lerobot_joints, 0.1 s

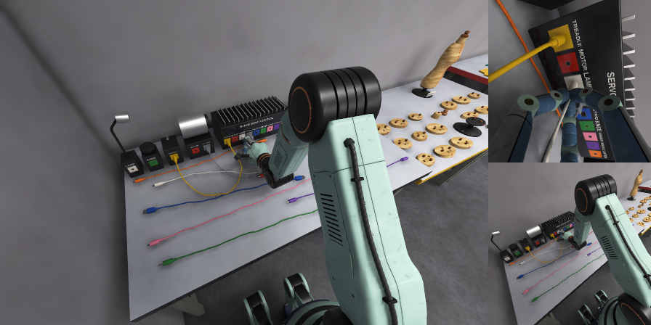R joints 8 33 122 -13 -62 51, 609 -48 48, 97 5 -24, 20 -71 67, 1, tips 0 -9 147, 7 4 146, -8 4 147. Torso joints 165. Base. Camera 52 181 593, 62 -24 -75, -37 -93 0
{"j1.pos": 8.4, "j2.pos": 33.0, "j3.pos": 121.8, "j4.pos": -12.8, "j5.pos": -62.4, "j6.pos": 51.0, "grip.pos": 1, "thumb_x.pos": 0.0, "thumb_y.pos": -9.0, "thumb_z.pos": 146.7, "index_x.pos": 7.2, "index_y.pos": 3.7, "index_z.pos": 146.0, "middle_x.pos": -8.1, "middle_y.pos": 3.9, "middle_z.pos": 147.4, "t1.pos": 164.8, "forward.pos": 0.0, "left.pos": 0.0, "turn_left.pos": 0.0}

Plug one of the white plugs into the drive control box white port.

{"j1.pos": 8.2, "j2.pos": 33.6, "j3.pos": 120.5, "j4.pos": -12.7, "j5.pos": -61.8, "j6.pos": 51.0, "grip.pos": 0, "thumb_x.pos": 0.0, "thumb_y.pos": -7.4, "thumb_z.pos": 146.7, "index_x.pos": 2.2, "index_y.pos": 1.7, "index_z.pos": 144.0, "middle_x.pos": -5.2, "middle_y.pos": 4.0, "middle_z.pos": 144.9, "t1.pos": 164.8, "forward.pos": 0.1, "left.pos": 0.0, "turn_left.pos": 0.0}
